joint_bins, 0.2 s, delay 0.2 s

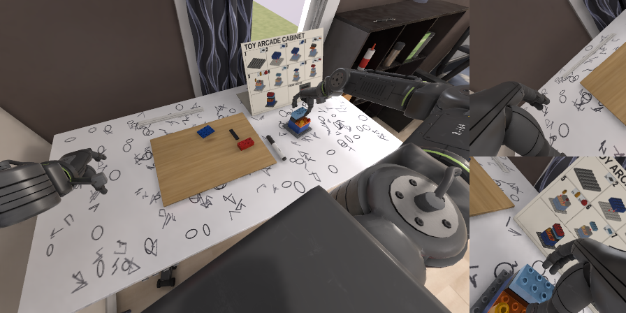R joints 96 93 -114 81 108 -35 -23, 448 -589 806, 2 0 -100, 100 3 2, 49, tips 13 9 104, 20 70 105, 5 70 105, -8 33 55, -18 33 50. L joints 109 50 -116 134 42 -65 89, 478 121 904, 17 -3 -99, -97 17 -17, 81, tips 12 8 104, 20 -86 105, 5 -87 105, -9 -34 55, -18 -33 50. Torso joints 624. Base. Head -33 55. Camera 113 -41 1284, 48 -32 -82, -55 -84 0

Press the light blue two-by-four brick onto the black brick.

128 128 128 128 128 128 128 153 128 128 128 128 128 128 128 128 128 128 128 128 128 128 128 128 128 128 128 128 128 128 255 128 128 128 128 128 128 128 128 128 128 128 128 128 128 128 128 128 128 128 128 128
